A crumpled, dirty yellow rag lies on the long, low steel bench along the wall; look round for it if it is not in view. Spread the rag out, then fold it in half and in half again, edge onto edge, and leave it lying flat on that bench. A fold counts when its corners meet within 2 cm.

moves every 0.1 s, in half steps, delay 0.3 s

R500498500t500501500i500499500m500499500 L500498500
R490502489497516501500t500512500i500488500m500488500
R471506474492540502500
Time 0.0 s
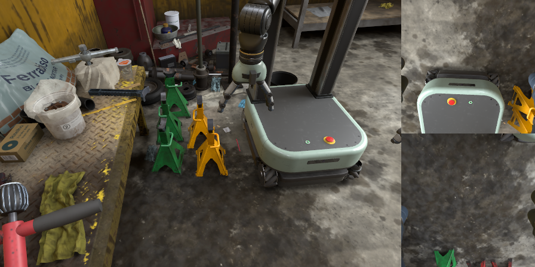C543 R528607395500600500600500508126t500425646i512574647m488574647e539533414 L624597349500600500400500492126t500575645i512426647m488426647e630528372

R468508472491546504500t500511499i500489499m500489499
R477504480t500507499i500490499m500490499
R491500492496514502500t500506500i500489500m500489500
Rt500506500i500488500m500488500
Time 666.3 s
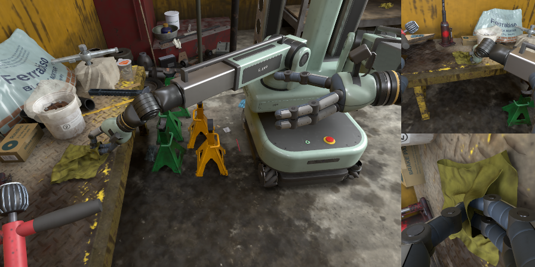C543 R410634383422562500562578499000t500495646i512506647m488504647e478597398 L536566348404518520520500598126t500575645i512426647m488426647e605562358

hold
hold
hold
hold
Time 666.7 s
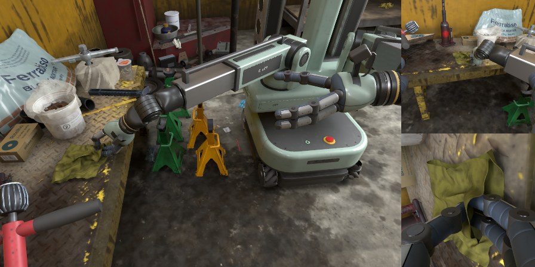C543 R412637383424564500564576500000t500495646i512506647m488504647e478598398 L536566348404518520520500598126t500575645i512426647m488426647e605562358

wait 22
R503500499
R503504499
R503504499
hold
hold
hold
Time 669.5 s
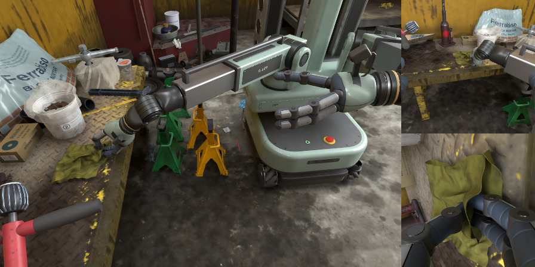C543 R412637383424565500565576499000t500495646i512506647m488504647e478598399 L536566348404518520520500598126t500575645i512426647m488426647e605562358

Rt500506496
Rt500496499
Rt500493501
Rt500491502
Rt500490502
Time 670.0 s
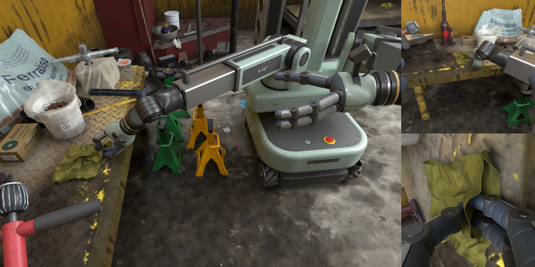C543 R412638383424565500565576499000t500494646i512505647m488503647e478599399 L536566348404518520520500598126t500575645i512426647m488426647e605562358

Rt500491501
Rt500491501
Rt500491501
Rt500491500
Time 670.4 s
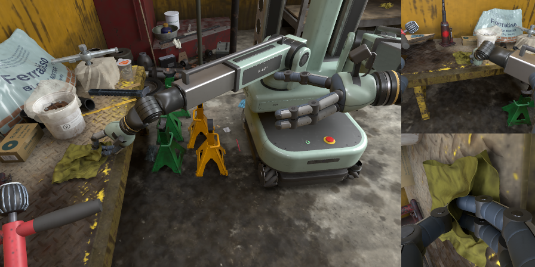C543 R412638383424565500565576499000t500482648i512496642m488494643e478599399 L536566348404518520520500598126t500575645i512426647m488426647e605562358

Rt500491500
Rt500491500
Rt500491500
Rt500491499
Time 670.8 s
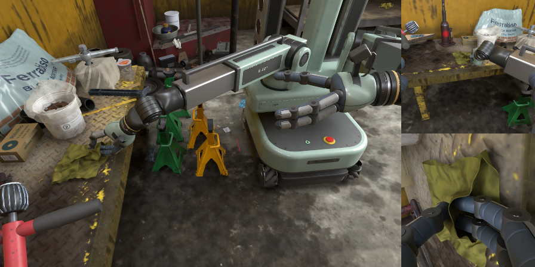C543 R412638383424565500565576499004t500472649i512495642m488492642e478599399 L536566348404518520520500598126t500575645i512426647m488426647e605562358

Rt500491499
R509498501t500491499
R525498501t500491499
R539496500t500491498
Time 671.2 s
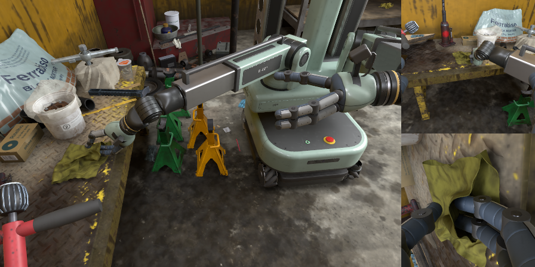C543 R412638383424565500565576499015t500461649i512495642m488492642e478599399 L536566348404518520520500598126t500575645i512426647m488426647e605562358

R550492501t500491498
R555486502t500492498
R556478503
R553472501496504500500
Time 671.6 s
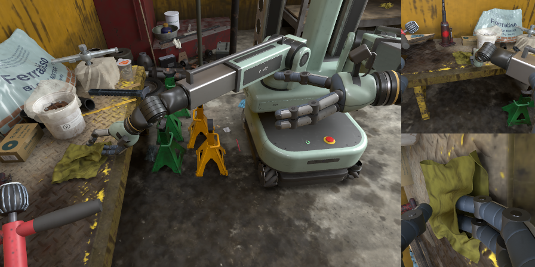C543 R416638384424565500565576499026t500451647i512495642m488492642e481599399 L536566348404518520520500598126t500575645i512426647m488426647e605562358

R550466497488510500500
R547462495481516501500
R543460490474522501500
R541458485469526501500
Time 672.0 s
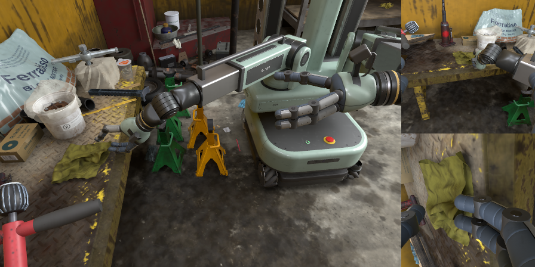C543 R425635384424565500565576498032t500444646i512495642m488492642e490597400 L536566348404518520520500598126t500575645i512426647m488426647e605562358

R540454479468528500500
R533462482472524500500
R521474487
R509488496491508499500
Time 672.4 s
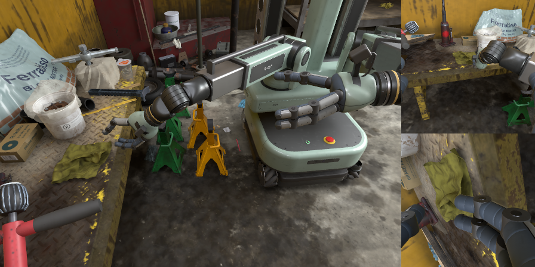C543 R432628382423564500563575478032t500444646i512495642m488492642e497592399 L536566348404518520520500598126t500575645i512426647m488426647e605562358

hold
hold
hold
R500498500474526501500t500511500i500518504m500516504
